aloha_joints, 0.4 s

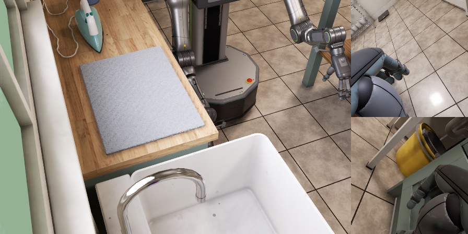R joints 22 8 54 -21 -41 28, 691 -366 312, 2 -21 -98, 97 -23 7, 24, tips 18 27 148, 18 85 149, 8 52 88, -12 48 79, -25 46 71. L joints 32 13 96 9 -91 10, 728 266 635, 0 0 -100, -100 0 0, 114, tips 18 13 147, 25 -124 148, 5 -124 149, -15 -125 145, -33 -123 122. Torso joints 499. Camera 1721 -848 1879, -64 21 -73, 34 94 -3
[0.566, 0.226, 1.683, 0.163, -1.580, 0.178, 1.00, 0.018, 0.013, 0.147, 0.025, -0.124, 0.148, 0.005, -0.124, 0.149, -0.015, -0.125, 0.145, -0.033, -0.123, 0.122, 0.378, 0.136, 0.950, -0.369, -0.710, 0.490, 0.21, 0.018, 0.027, 0.148, 0.018, 0.085, 0.149, 0.008, 0.052, 0.088, -0.012, 0.048, 0.079, -0.025, 0.046, 0.071, 0.499]

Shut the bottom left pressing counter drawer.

[0.565, 0.226, 1.683, 0.163, -1.580, 0.178, 1.00, 0.018, 0.013, 0.147, 0.025, -0.124, 0.148, 0.005, -0.124, 0.149, -0.015, -0.125, 0.145, -0.033, -0.123, 0.122, 0.378, 0.161, 0.940, -0.333, -0.694, 0.474, 0.21, 0.018, 0.027, 0.148, 0.017, 0.085, 0.149, 0.008, 0.052, 0.088, -0.012, 0.048, 0.079, -0.024, 0.046, 0.071, 0.499]
